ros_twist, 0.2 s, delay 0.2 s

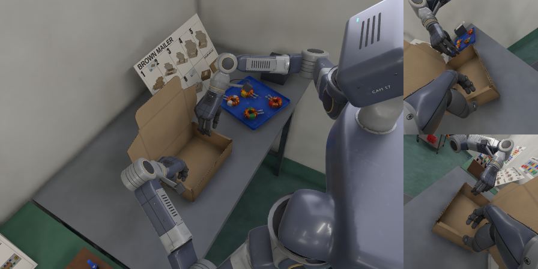R 469 -170 101, 0 5 -100, 14 99 5, 25, tips 16 28 124, 25 68 125, 4 68 125, -10 42 58, -23 41 52. L 472 59 71, 0 -5 -100, 0 100 -5, 23, tips 13 -28 123, 23 -65 124, 7 -67 124, -10 -42 58, -22 -41 52. Base. Camera 105 477 922, 35 -56 -75, -88 -47 -6

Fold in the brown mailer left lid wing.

right_twist: {linear: {x: 0.022, y: 0.131, z: -0.120}, angular: {x: -0.07, y: 0.00, z: 0.03}}
right_gripper: {position: 0.061}
right_thumb: {thumb_x: 0.000, thumb_y: 0.000, thumb_z: 0.000}
right_index: {index_x: -0.003, index_y: -0.009, index_z: 0.000}
right_middle: {middle_x: 0.000, middle_y: 0.000, middle_z: 0.000}
right_ring: {ring_x: 0.000, ring_y: -0.005, ring_z: 0.010}
right_little: {little_x: 0.000, little_y: 0.000, little_z: 0.000}
left_twist: {linear: {x: 0.099, y: 0.157, z: 0.082}, angular: {x: -0.34, y: -0.04, z: 0.24}}
left_gripper: {position: 0.029}
left_thumb: {thumb_x: 0.000, thumb_y: 0.000, thumb_z: 0.000}
left_index: {index_x: -0.001, index_y: -0.007, index_z: -0.001}
left_middle: {middle_x: 0.000, middle_y: 0.000, middle_z: 0.000}
left_ring: {ring_x: 0.000, ring_y: 0.001, ring_z: 0.010}
left_little: {little_x: 0.002, little_y: -0.002, little_z: 0.011}
cmd_vel: {linear: {x: 0.000, y: 0.000}, angular: {z: 0.00}}
